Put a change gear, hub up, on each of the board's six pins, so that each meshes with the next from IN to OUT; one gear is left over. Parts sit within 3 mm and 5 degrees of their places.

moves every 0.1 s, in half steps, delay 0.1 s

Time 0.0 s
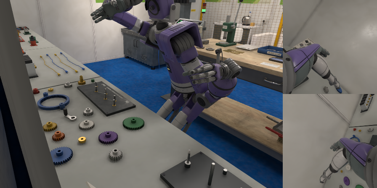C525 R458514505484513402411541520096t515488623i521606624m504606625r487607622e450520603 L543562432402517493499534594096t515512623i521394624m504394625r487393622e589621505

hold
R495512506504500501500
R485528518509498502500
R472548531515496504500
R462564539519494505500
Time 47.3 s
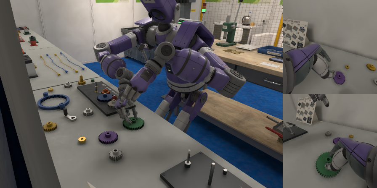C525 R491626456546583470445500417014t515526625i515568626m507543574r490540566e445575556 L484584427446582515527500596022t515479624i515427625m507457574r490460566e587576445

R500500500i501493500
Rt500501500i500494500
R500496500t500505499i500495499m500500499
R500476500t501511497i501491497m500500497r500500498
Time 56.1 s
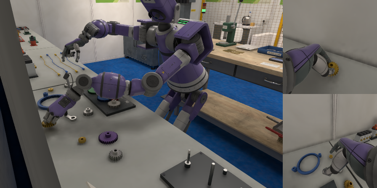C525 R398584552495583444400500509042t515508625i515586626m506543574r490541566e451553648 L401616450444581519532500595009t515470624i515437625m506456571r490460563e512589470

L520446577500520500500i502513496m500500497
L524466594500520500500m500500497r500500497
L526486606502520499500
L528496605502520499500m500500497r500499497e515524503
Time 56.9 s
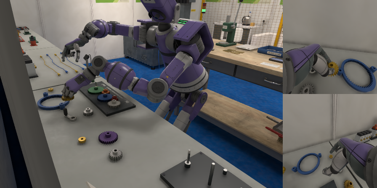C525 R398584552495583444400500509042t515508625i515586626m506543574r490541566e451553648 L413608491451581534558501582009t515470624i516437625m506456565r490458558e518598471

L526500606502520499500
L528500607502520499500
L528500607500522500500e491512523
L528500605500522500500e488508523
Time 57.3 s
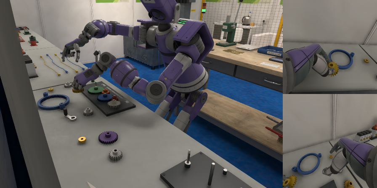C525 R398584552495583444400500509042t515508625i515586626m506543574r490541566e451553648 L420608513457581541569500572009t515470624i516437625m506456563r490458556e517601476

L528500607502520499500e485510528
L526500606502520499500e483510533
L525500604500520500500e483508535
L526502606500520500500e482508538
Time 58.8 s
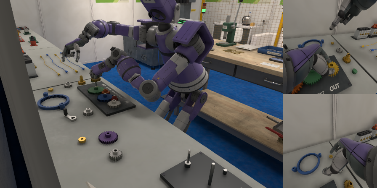C525 R398584552495583444400500509042t515508625i515586626m506543574r490541566e451553648 L432612556471581551587500550009t515470624i516437625m506456563r490458556e512606491

L502504499
L502510499500498500500
L502514499
L500516500
L500522500
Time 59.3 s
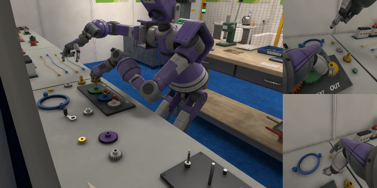C525 R398584552495583444400500509042t515508625i515586626m506543574r490541566e451553648 L432614556470581551586500550009t515470624i516437625m506456563r490458556e513608491

L500526500
L500528500
L501524502t503487496m500499500r500499499e507504496
L503520500
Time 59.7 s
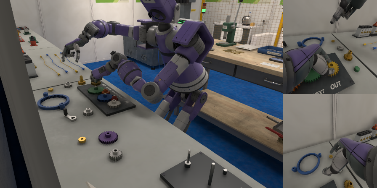C525 R398584552495583444400500509042t515508625i515586626m506543574r490541566e451553648 L432619556470581551586500550009t515470624i516436625m506456563r490458556e515609491

L503514500
L501508502
hold
hold
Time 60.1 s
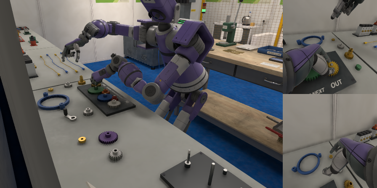C525 R398584552495583444400500509042t515508625i515586626m506543574r490541566e451553648 L432622556470581551586500550009t516469624i516436625m506455563r490457555e516610491

hold
L501502502t501494499i501507499
Lt500501500i500501500
L500502500i500499500
L500502500t500502500i500499500
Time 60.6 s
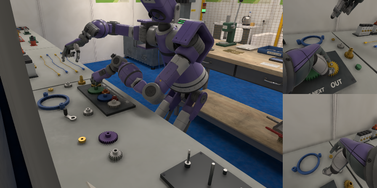C525 R398584552495583444400500509042t515508625i515586626m506543574r490541566e451553648 L432622556470581551586500550011t516470624i515435626m506455563r490457555e516610491

Lt500502500i500498500
L500498500t500503500i500498500
L500476500t500508500i500493499m500501504r500502504
L500450497i500493499m500502507r500503506
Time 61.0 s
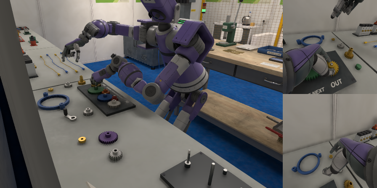C525 R398584552495583444400500509042t515508625i515586626m506543574r490541566e451553648 L432620556470581551586500550016t516474624i515431625m506455564r490457556e515609491

L504424486500496500500t500505500i500496500m500502508r500502508e474472491
L510414468499494498500t500503501i500498501m500500506e475466482
L518420443499492498500t500507501i500493501m500499504r500500504e490470464
L524444420499492498500t500512500i500488500m500499503
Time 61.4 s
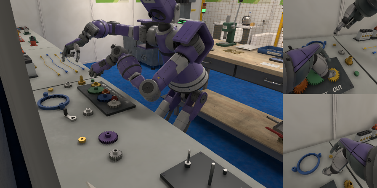C525 R398584552495583444400500509042t515508625i515586626m506543574r490541566e451553648 L434604550469581550584500554025t516481625i515425626m506457572r490459564e511604487

L528466403500492500500r500500502
L532484398500494500500
L533496396499494498500e557498434
L532500398499492498500e560494434
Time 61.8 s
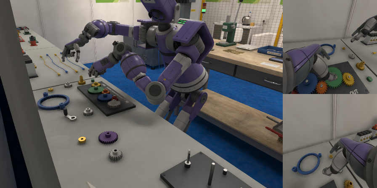C525 R398584552495583444400500509042t515508625i515586626m506543574r490541566e451553648 L440600528466581548581500558041t515491624i515415625m506456574r490460566e520603474

L530500399499492498500
L532500395499492498500
L533500396499494498500
L533500396499494498500
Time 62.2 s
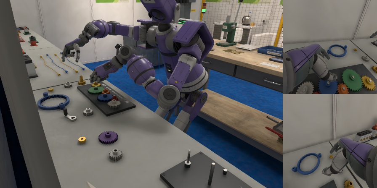C525 R398584552495583444400500509042t515508625i515586626m506543574r490541566e451553648 L446600506464582545578500562041t516492624i515415625m506456574r490459566e534602462

L532500398499492498500e574482454
L532500398500492500500
L532500398500492500500
L532502398499492498500
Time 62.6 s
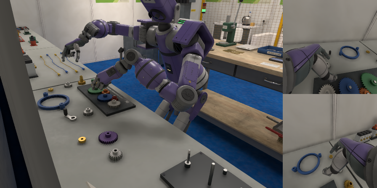C525 R398584552495583444400500509042t515508625i515586626m506543574r490541566e451553648 L453600485462582543575500566041t516492624i515415625m506456574r490459566e550598453

L530500405499494498500
L526500416499494498500
L518500438
L512502456498496501500
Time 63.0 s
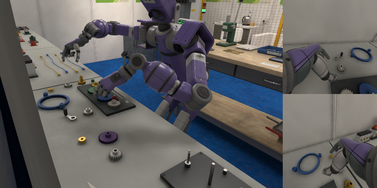C525 R398584552495583444400500509042t515508625i515586626m506543574r490541566e451553648 L458600467461583541572499569041t516492624i515415625m506456574r490459566e561594449

L506500476
hold
L500500500
hold
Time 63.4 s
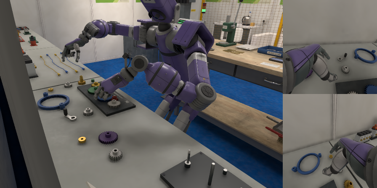C525 R398584552495583444400500509042t515508625i515586626m506543574r490541566e451553648 L458600464460582540571500570041t516492624i515415625m506456574r490459566e562594449

hold
hold
hold
hold
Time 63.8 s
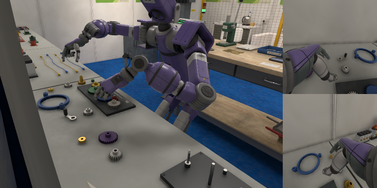C525 R398584552495583444400500509042t515508625i515586626m506543574r490541566e451553648 L458600464460582540571500570041t516492624i515415625m506456574r490459566e562594449

hold
hold
hold
hold
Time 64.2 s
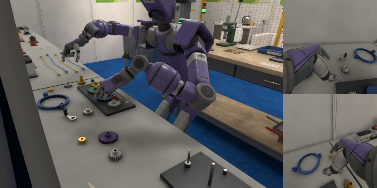C525 R398584552495583444400500509042t515508625i515586626m506543574r490541566e451553648 L458600464460582540571500570041t516492624i515415625m506456574r490459566e562594449

done
